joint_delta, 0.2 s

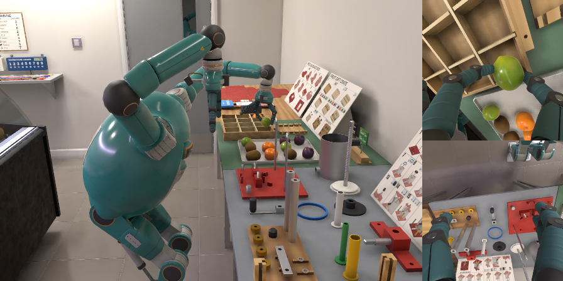R joints 70 135 1 109 144 -112 -55, 288 -350 308, 0 0 -100, 0 100 0, 126, tips 0 -75 146, 12 74 147, -12 74 147. L joints 135 95 -97 100 -72 96 7, 482 390 91, -10 4 -99, 90 -41 -11, 92, tips 0 56 145, 12 -5 143, -12 -103 128. Torso joints 336. Base. Camera 346 -1449 629, -6 94 -33, 100 5 -2

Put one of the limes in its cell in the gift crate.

L497502499502499498498485t500493500i500508496m500500500 B500500500
